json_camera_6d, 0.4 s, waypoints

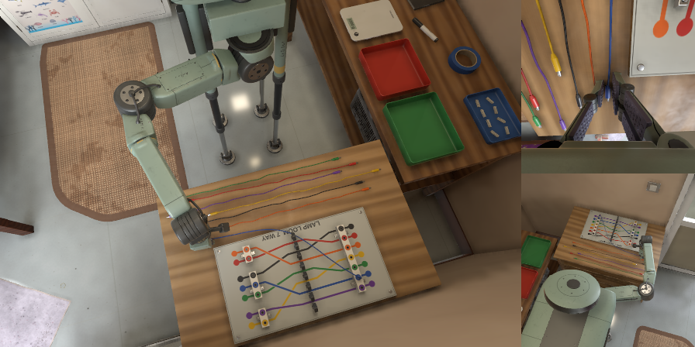R -170 205 1004, 0 32 95, 21 93 -31, 14. Base. Camera 1038, 0 -32 -95
{"arm": {"position": [-0.170, 0.205, 1.004], "rotation": [0.979, -0.195, 0.065, 0.205, 0.928, -0.311], "gripper": 0.014}, "base": [0.000, 0.000, 0.000]}

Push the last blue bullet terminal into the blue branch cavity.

{"arm": {"position": [-0.171, 0.206, 1.008], "rotation": [0.979, -0.195, 0.065, 0.205, 0.928, -0.310], "gripper": 0.014}, "base": [0.000, 0.000, 0.000]}
